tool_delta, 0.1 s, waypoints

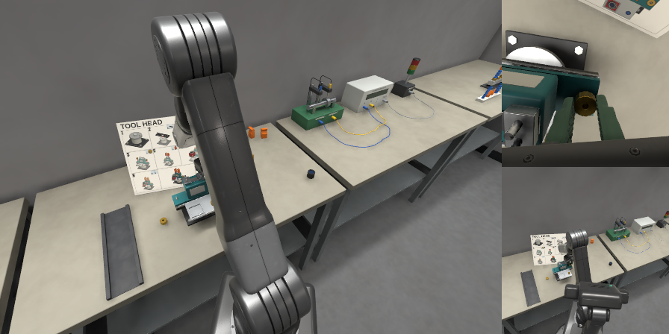R -135 611 582, 0 100 0, 74 0 68, 24. Base. Camera 736, 0 68 73, 100 0 0

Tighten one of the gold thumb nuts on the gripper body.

R500500501500500501476 B500501500
